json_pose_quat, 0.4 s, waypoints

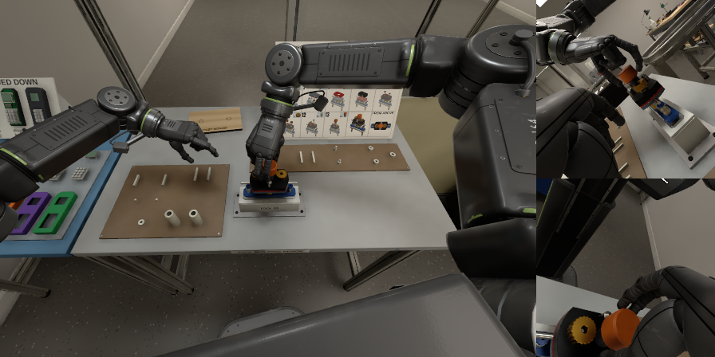R 425 -91 161, 1 0 -100, -78 63 0, 42, tips 12 12 105, 20 66 105, 5 66 105, -8 34 55, -18 33 50. L 518 60 133, -15 -40 -90, 32 84 -43, 46, tips 12 1 103, 13 -79 103, 5 -36 62, -8 -33 55, -18 -32 50. Base. Head -13 53. Camera 127 -17 535, 58 -13 -80, -23 -97 0
{"right": {"position": [0.425, -0.091, 0.161], "rotation": [0.003, -0.429, 0.903, -0.001], "gripper": 0.042, "thumb": [0.012, 0.012, 0.105], "index": [0.020, 0.066, 0.105], "middle": [0.005, 0.066, 0.105], "ring": [-0.008, 0.034, 0.055], "little": [-0.018, 0.033, 0.050]}, "left": {"position": [0.518, 0.060, 0.133], "rotation": [0.040, -0.176, -0.960, 0.216], "gripper": 0.046, "thumb": [0.012, 0.001, 0.103], "index": [0.013, -0.079, 0.103], "middle": [0.005, -0.036, 0.062], "ring": [-0.008, -0.033, 0.055], "little": [-0.018, -0.032, 0.050]}, "base": [0.000, 0.000, 0.000], "head": [-0.228, 0.931]}

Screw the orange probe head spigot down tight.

{"right": {"position": [0.424, -0.090, 0.163], "rotation": [-0.003, -0.661, 0.750, 0.000], "ring": [-0.008, 0.033, 0.055], "little": [-0.017, 0.033, 0.050]}, "left": {"position": [0.518, 0.062, 0.133], "thumb": [0.012, 0.001, 0.102], "ring": [-0.008, -0.033, 0.054]}, "head": [-0.227, 0.930]}
